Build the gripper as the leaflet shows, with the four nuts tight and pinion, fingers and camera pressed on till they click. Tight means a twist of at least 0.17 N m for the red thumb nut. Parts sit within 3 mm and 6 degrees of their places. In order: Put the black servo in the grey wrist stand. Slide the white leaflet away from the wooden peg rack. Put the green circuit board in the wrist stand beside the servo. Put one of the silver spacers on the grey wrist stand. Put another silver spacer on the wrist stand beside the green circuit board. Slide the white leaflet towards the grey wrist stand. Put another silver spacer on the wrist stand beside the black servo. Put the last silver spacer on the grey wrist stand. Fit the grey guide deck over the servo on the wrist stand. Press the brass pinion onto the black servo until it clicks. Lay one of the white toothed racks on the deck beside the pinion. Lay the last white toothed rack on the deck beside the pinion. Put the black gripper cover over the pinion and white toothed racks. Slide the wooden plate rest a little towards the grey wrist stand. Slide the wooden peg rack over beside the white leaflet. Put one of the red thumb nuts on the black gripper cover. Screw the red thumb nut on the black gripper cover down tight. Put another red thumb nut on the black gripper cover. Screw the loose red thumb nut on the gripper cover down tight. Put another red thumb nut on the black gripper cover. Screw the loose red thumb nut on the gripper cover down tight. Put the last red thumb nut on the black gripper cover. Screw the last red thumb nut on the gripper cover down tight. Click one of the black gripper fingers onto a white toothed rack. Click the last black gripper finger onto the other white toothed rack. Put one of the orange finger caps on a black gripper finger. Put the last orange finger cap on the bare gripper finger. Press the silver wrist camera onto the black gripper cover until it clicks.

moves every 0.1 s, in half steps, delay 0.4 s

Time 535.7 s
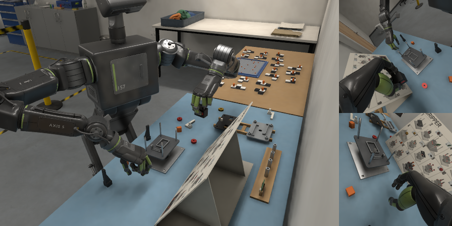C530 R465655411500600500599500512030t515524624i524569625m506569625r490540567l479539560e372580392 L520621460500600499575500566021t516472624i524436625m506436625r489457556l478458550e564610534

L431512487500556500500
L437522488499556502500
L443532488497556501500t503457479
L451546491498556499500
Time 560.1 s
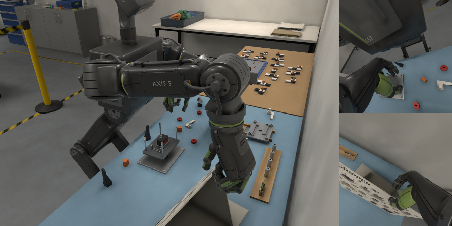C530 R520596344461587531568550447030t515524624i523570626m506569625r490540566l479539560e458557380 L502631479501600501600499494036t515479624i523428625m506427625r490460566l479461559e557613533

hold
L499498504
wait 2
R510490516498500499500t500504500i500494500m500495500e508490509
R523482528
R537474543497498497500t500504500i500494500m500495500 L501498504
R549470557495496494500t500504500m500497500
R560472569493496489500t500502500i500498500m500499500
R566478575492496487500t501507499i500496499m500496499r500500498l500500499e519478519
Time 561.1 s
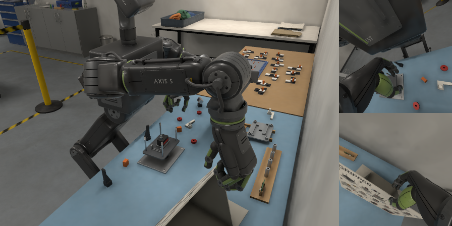C530 R522594347461587530569549446024t515527624i524565626m506566625r490540566l479539560e460555381 L502631479501600501600499494036t515479624i523428625m506427625r490460566l479461559e557613533

R570486579492496487500t500501500i500499500m500499500r499500500l500499500e521480521
R571496581490494486500i500501500e523486520
R567512580490494486500r500500501l500500501e524494516 L499500502
R565526575492496487500e525500514
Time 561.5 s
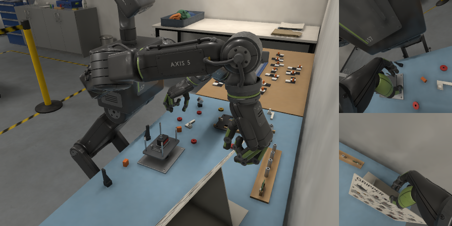C530 R535589360467591525573542446017t515531624i523562626m506563625r490540566l479539559e463551385 L502631479501600501600499494036t515479624i523428625m506427625r490460566l479461559e557613533

R558546569492496487500m500501500e525508508
R552564560493494487500e522516505
R545578552493494487500e518520502
R537584547492496487500
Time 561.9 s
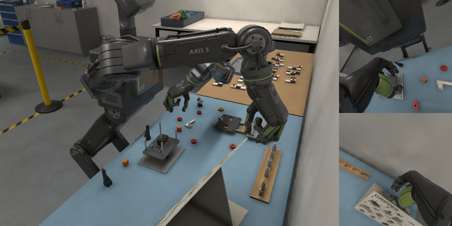C530 R551592377475595517579531447016t515531624i523563626m506562625r490540566l479539560e468549389 L502631479501600501600499494036t515479624i523428625m506427625r490460566l479461559e557613533

R533588542492496485500
R528592538492494485500
R525594533492494485500e523528501
R523594533492494485500e523538499
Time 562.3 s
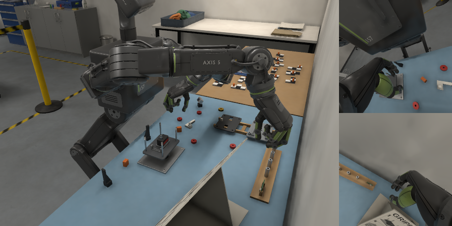C530 R562609389483598510583520448017t515531624i524563626m506563625r490540566l479539560e472553390 L502631479501600501600499494036t515479624i523428625m506427625r490460566l479461559e557613533

R520586529492496487500e524550497
R516576524495496490500e525544501
R512560516496498492500e522534505
R508548513497500495500e517526505
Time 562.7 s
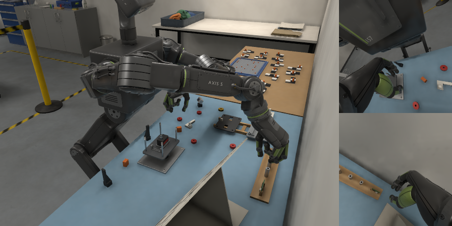C530 R568630396493600504587508451017t515531624i524563626m506563625r490540566l479539560e477560389 L502631479501600501600499494036t515479624i523428625m506427625r490460566l479461559e557613533

R507536511499498496500e514526502
R504524508e509526499
R501516504498500499500e505526497
R501510503e501524496
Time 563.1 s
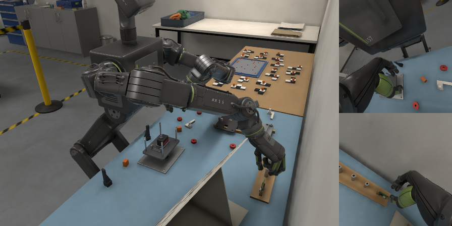C530 R572644400499600501588502453017t515531624i524563626m506563625r490540566l479539560e482568390 L502631479501600501600499494036t515479624i523428625m506427625r490460566l479461559e557613533

R501508504e503516499
R501508504e507506504
hold
R499500502501500498500
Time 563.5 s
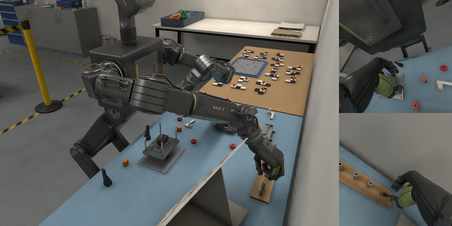C530 R573649401500600500588500453017t515531624i524563626m506563625r490540566l479539560e483573389 L502631479501600501600499494036t515479624i523428625m506427625r490460566l479461559e557613533

hold
L497498501
hold
hold
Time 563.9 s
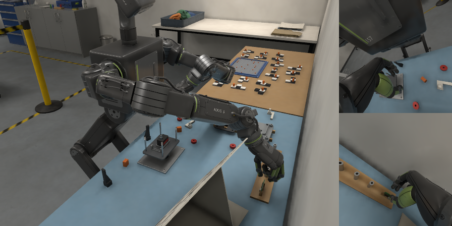C530 R573650401500600500588500453017t515531624i524563626m506563625r490540566l479539560e483573389 L502631479501600501600499494036t515479624i523428625m506427625r490460566l479461559e557613533

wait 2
R496504499498502499500
R493512496
R495520496500502500500
R498526499
R499530502
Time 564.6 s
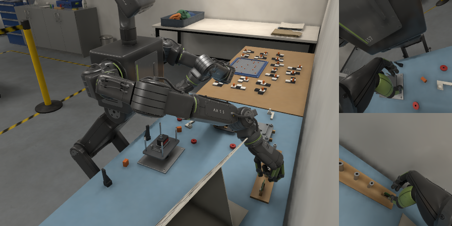C530 R573651401501600500588499453017t515531624i524563626m506563625r490540566l479539560e483574389 L502631479501600501600499494036t515479624i523428625m506427625r490460566l479461559e557613533

R497528501
R497516501
hold
hold
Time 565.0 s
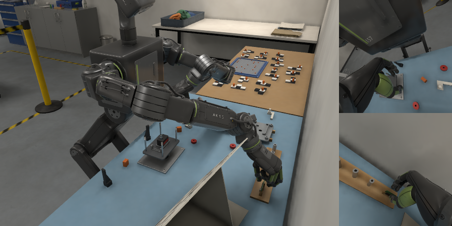C530 R572657400501600500588500452017t515531624i524563626m506563625r490540566l479539560e484577389 L502631479501600501600499494036t515479624i523428625m506427625r490460566l479461559e557613533

Rt500504500i500494500m500495500
hold
Rt500504500i500494500
Rt500504500i500494500m500495500
Rt500504500i500494500m500495500
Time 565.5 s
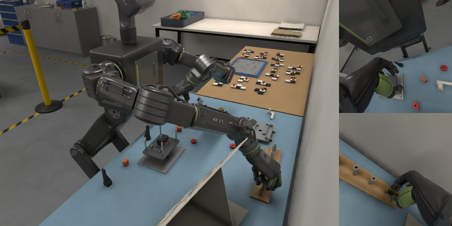C530 R572659400501600500588500452017t515531624i524563626m506563625r490540566l479539560e484579389 L502631479501600501600499494036t515479624i523428625m506427625r490460566l479461559e557613533

Ri500494499m500495500
Rt500504500i500496499m500495500
Rt500501500m500499500
Rt502516494i498491497m499494496r500500498l500500498
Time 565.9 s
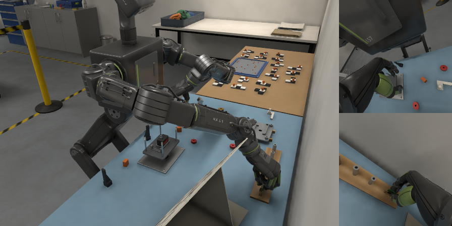C530 R572659400501600500588500452005t515536624i524555626m506557625r490540566l479539560e484579389 L502631479501600501600499494036t515479624i523428625m506427625r490460566l479461559e557613533

Rt504531484i495484492m498487491r500500497
Rt506540475i493479488m498481487l501500497
Rt505539476i492479489m498483489r500500497l501501497
Rt505539476m496482490r500500497
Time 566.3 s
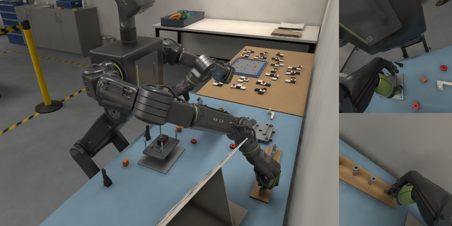C530 R572659400501600500588500452000t515537625i524552626m506553626r490540566l479539560e484579389 L502631479501600501600499494036t515479624i523428625m506427625r490460566l479461559e557613533

Ri492479489m497482489r500500497l501501498
Ri492478489r500500497l500500498
R497496501
R497482501r500501497l500500498
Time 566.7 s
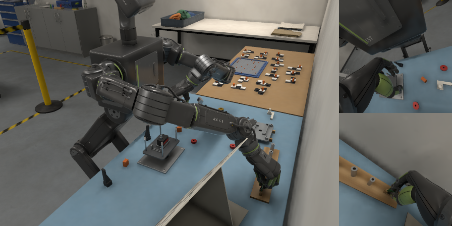C530 R572659400501600500588500452000t515541623i525551625m506552624r490540562l479540556e484579389 L502631479501600501600499494036t515479624i523428625m506427625r490460566l479461559e557613533

R499462502
R500442506i492478488l500501498e495464503
R498430514
R497420535r499501499l500501498
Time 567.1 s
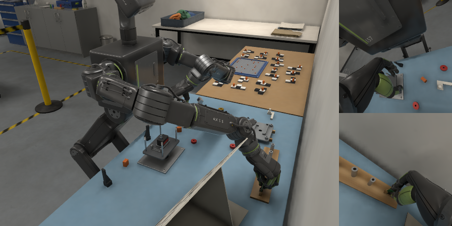C530 R572659400501600500588500452000t515540623i525551626m507552624r490540559l479540554e484578389 L502631479501600501600499494036t515479624i523428625m506427625r490460566l479461559e557613533

R497418556
R497426575
R498438585r500501499e519458533
R497458583
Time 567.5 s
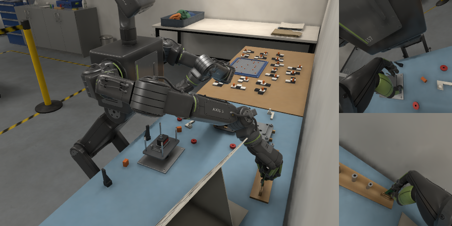C530 R572646402501600500588499452000t515540623i524550625m507552624r490541557l478541552e482570389 L502631479501600501600499494036t515479624i523428625m506427625r490460566l479461559e557613533

R498476573
R498490558
R496498545
R496502532
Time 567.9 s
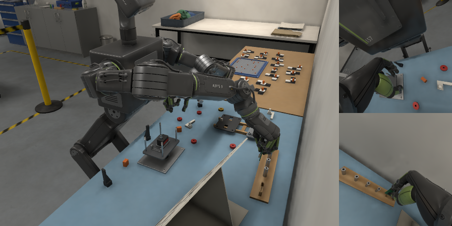C530 R572631419501600500588499452000t515540623i524550625m507552624r490542556l478541551e485561396 L502631479501600501600499494036t515479624i523428625m506427625r490460566l479461559e557613533

R497504522
R498502514
R498500508
Rt508539477r500501500
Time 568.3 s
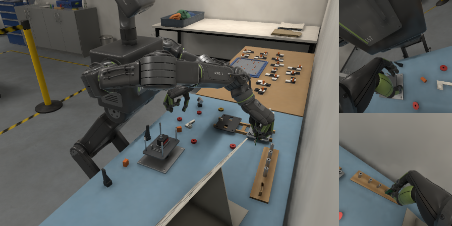C530 R571630430501600500588499452000t515540623i524550625m507552624r490542556l478541551e489560400 L502631479501600501600499494036t515479624i523428625m506427625r490460566l479461559e557613533

hold
hold
hold
hold
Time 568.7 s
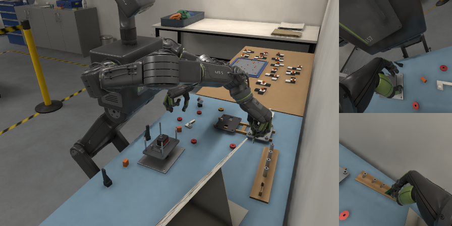C530 R571631433501600500588500452000t515540623i524550625m507552624r490542556l478541551e490560401 L502631479501600501600499494036t515479624i523428625m506427625r490460566l479461559e557613533

R498498499
hold
R498498499
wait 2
B499500499
B495499491
B488497477
B479496462
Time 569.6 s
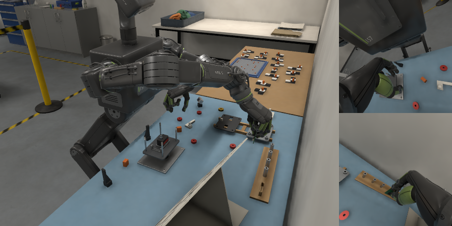C530 R571631433501600500588500452000t515540623i524550625m507552624r490543556l478541551e490560401 L502631479501600501600499494036t515479624i523428625m506427625r490460566l479461559e557613533

B472495448
B466495438
B463494433
B463494432
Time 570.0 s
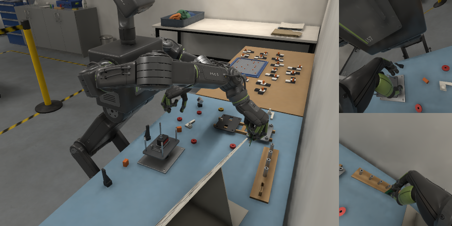C530 R563631426500600500585500447000t515540623i524550625m507552624r490543556l478541551e478560400 L496631477501600501599500488036t515479624i523428625m506427625r490460566l479461559e554613527

B465494436
B469495443
B475496454
B483497468
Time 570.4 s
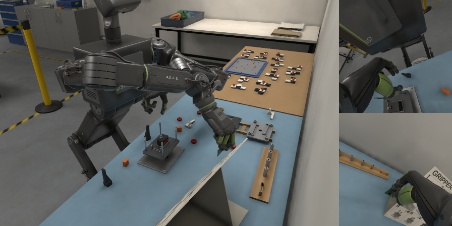C530 R529630411501600500572499431000t515540623i524550625m507552624r490543556l478541551e442560401 L474631474501600500595499468036t515479624i523428625m506427625r490460566l479461559e542613511

Rt508539476i492477487 B492499485
hold
hold
hold
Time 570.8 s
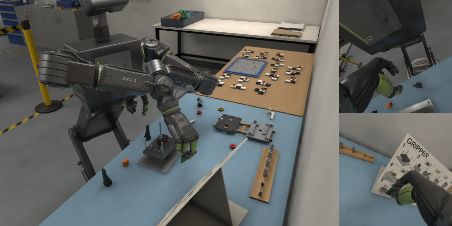C530 R504630404501600500562499421000t515540623i524550625m507552624r490543556l478541551e417561407 L459631475502600500589499455036t515479624i523428625m506427625r490460566l479461559e532613502

hold
hold
hold
hold
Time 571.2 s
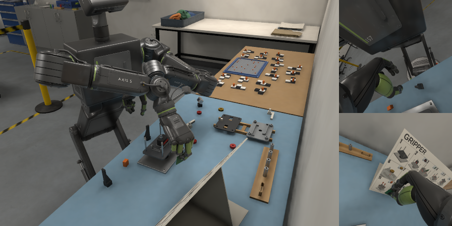C530 R505631404500600500561500421000t515540623i524550625m507552624r490543556l478541551e417561408 L460631474501600501589499455036t515479624i523428625m506427625r490460566l479461559e531613501

hold
hold
L513492506500498500500t500498500i500503500m500502500
R497494503 L528486511500496500500t500496500m500501500
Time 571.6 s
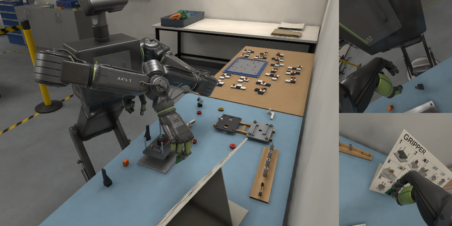C530 R504631404501600500561500421000t515540623i524550625m507552624r490543556l478541551e416560408 L459631475501600500589499455036t515479624i523428625m506427625r490460566l479461559e531613501

R492484512500494500500 L550480516500488500500t501485497i499508498m500507498r500500498l500500498
R487474521500486500500 L568474517500480500500t500495499i500503499m500502499r500500499l500499500
R482466530498472499500 L583474516500470500500t501486496i500508498m500507498r500500498l500499498
R478460535498460499500 L593478512500464500500t499507502i501497501m500498502r500500501l500500501
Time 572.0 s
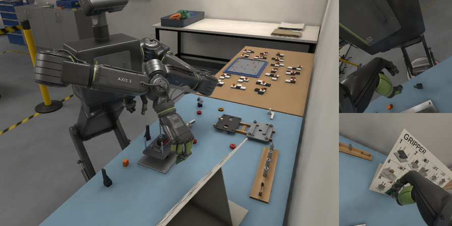C530 R504630404501600500561500421000t515540623i524550625m507552624r490543556l478541551e416560408 L462630475501600500590499456033t515477624i523430625m506429625r490460566l479461559e533612504

R476462536501450498500 L597486503500460500500
R475466538501444498500e450494486 L599496493500460500500m500497502
R473472540501442498500e454500487 L595512479500462500500
R472476542501442498500e456504488 L588526467501464498500
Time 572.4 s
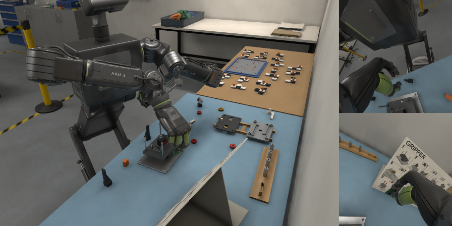C530 R501624410501600499576499435000t515540623i524550625m507552624r490543556l478541551e409557406 L480625479500600500597500476016t516466622i523436624m506434624r490460564l479460558e542609522

R471484545501442498500e460512487 L575540454501464498500
R468488549501442498500 L563552446500462500500
R465496552500442500500 L552560441498460499500
R465502552500442500500 L543564438499460497500
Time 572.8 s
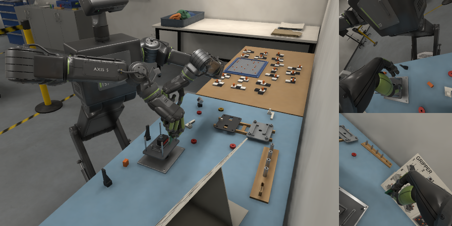C530 R495618419503600499596497472000t515540623i524550625m507552624r490543556l478541551e398557403 L502627475500600500600500506030t514476625i524431625m506431625r490460566l479461559e545608537

R467512551503442499500 L531562441499462497500
R469524545503442499500 L521556446498468499500e492518485
R473534538501442498500 L513548454498476499500e493514483
R480538529501442498500 L508538461498484499500
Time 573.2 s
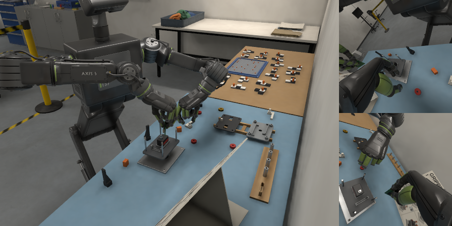C530 R489617430504600500599497516000t515540623i524550625m507552624r490543556l478541551e392562400 L515640463500600500594500535030t514476625i524431625m506431625r490460566l479461559e544612538

R485542522503444499500 L505528470498490499500
R488546517503446499500 L502520480498494499500
R492544512501452498500e523544499 L500514487
R493542508501460498500 L499508491501498498500
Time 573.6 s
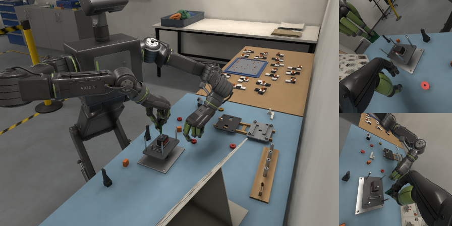C530 R483624438504600502582495557000t515540623i524550625m507552624r490543556l478541551e392573397 L520651452499600500585500552030t514476625i524431625m506431625r490460566l479461559e542616535

R494538505500470500500 L500504494
R497534503500478500500 L499502496
R497528501500486500500
R497520501t509539476m498482489
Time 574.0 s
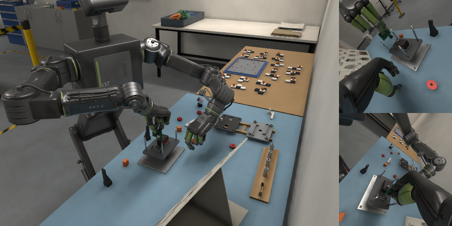C530 R482634441504600505557494582000t515540623i524550625m507552624r490543556l478541551e397584397 L520655449500600500584500555030t514476625i524431625m506431625r490460566l479461559e541618532

R497512501500498500500
R497506501
hold
L498498499
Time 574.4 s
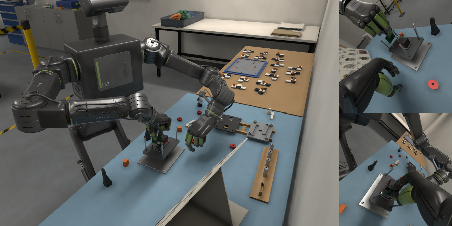C530 R481641441503600505547494588000t515540623i524550625m507552624r490543556l478541551e399589397 L521656448500600500583500555030t514476625i524431625m506431625r490460566l479461559e541618532

hold
hold
hold
hold
hold
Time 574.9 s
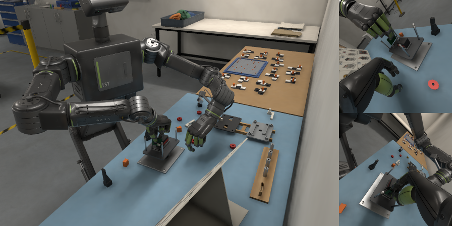C530 R481642441503600505547494588000t515540623i524550625m505552624r490543556l478541551e399589397 L521656448500600500583500555030t514476625i524431625m506431625r490460566l479461559e541618532

L496496499
hold
L496498501
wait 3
Ri492476486m499483490
hold
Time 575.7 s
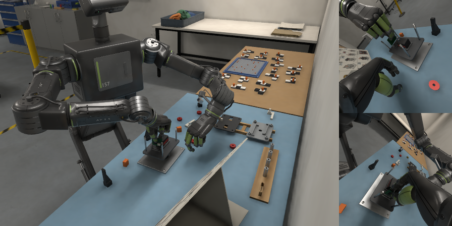C530 R481642441503600505547494588000t515540623i524550625m505552624r490543556l478541551e399589397 L520656448500600500584500555030t514476625i524431625m506431625r490460566l479461559e541618531

hold
R496504501504504499500
R493508502508508500500
hold
R498500499502502501500
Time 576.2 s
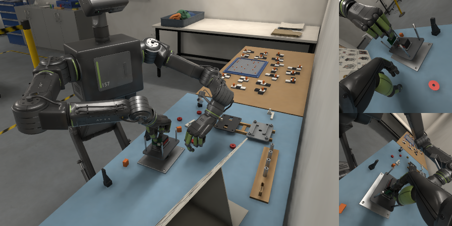C530 R481642441503600505547494588000t515540623i524550625m507552625r490543556l478541551e399589397 L520656448500600500583500555030t514476625i524431625m506431625r490460566l479461559e541618531

R498498499
R497498501
hold
hold
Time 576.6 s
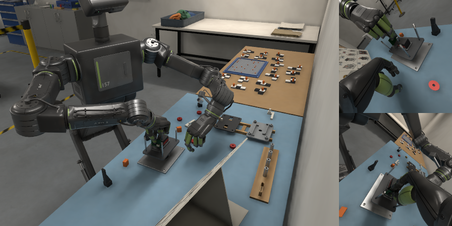C530 R481643441503600509550491586000t515540623i524550625m507552625r490543556l478541551e398591397 L520656448500600500583500555030t514476625i524431625m506431625r490460566l479461559e541618531

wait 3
R499498502498500499500
hold
R499500502
R498504499
R498506499
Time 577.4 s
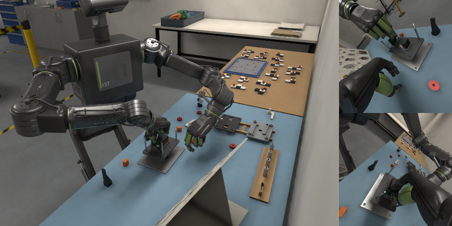C530 R481643441503600509550491586000t515540623i524550625m507552625r490543556l478541551e398591397 L520656448500600500583500555030t514476625i524431625m506431625r490460566l479461559e541618531

hold
hold
hold
hold
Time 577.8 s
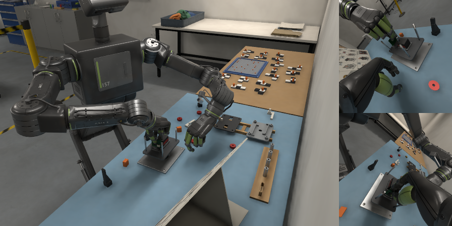C530 R481643441503600508550491586000t515540623i524550625m507552625r490543556l478541551e398591397 L520656448500600500583500555030t514476625i524431625m506431625r490460566l479461559e541618531

hold
R497498501
R497494501
R500494500
R500494500501500503500
R499498502
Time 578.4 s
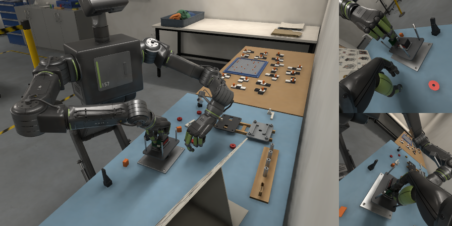C530 R481643441503600508550491586000t515540623i524550625m507552625r490543556l478541551e398591397 L520656448500600500583500555030t514476625i524431625m506431625r490460566l479461559e541618531

R497502501499500502500
R497504501
R497504501
hold
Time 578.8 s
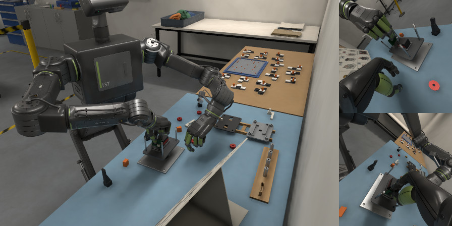C530 R481643441502600509550491586000t515540623i524550625m507552625r490543556l478541551e399591397 L520656448500600500584500555030t514476625i524431625m506431625r490460566l479461559e541618531

hold
hold
hold
hold
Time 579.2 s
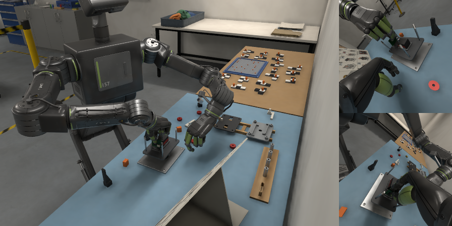C530 R481643441502600509550492586000t515540623i524550625m507552625r490543556l478541551e399591397 L520656448500600500583500555030t514476625i524431625m506431625r490460566l479461559e541618531

hold
R497498501
R497494501
R498494499501502503500e500494500
Re500494500
R497500501501502503500
R497504501
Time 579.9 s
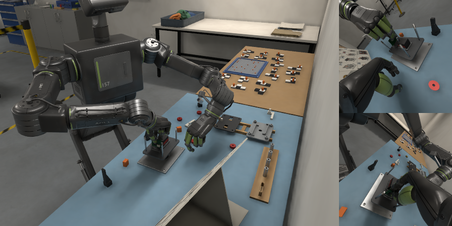C530 R481643441501600509550492586000t515540623i524550625m507552625r490543556l478541551e399591397 L520656448500600500583500555030t514476625i524431625m506431625r490460566l479461559e541618531

R497504501
R497504501
hold
hold
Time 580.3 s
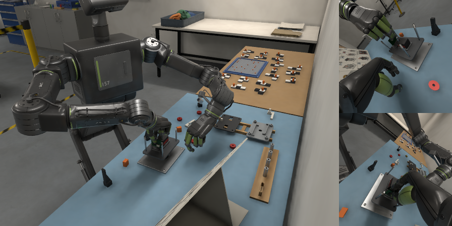C530 R481643441500600510552492585000t515540623i524550625m507552625r490543556l478541551e399590397 L520656448500600500583500555030t514476625i524431625m506431625r490460566l479461559e541618531

hold
hold
hold
R497496501
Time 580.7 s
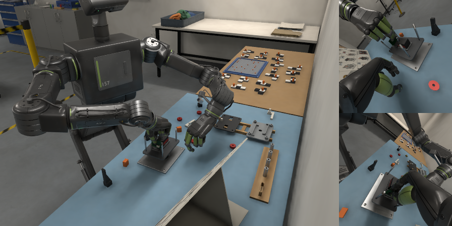C530 R481644441500600510552492585000t515540623i524550625m507552625r490543556l478541551e399591397 L520656448500600500583500555030t514476625i524431625m506431625r490460566l479461559e541618531

R497492501
R497492501499500496500
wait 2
R497502501501498498500
R497504501
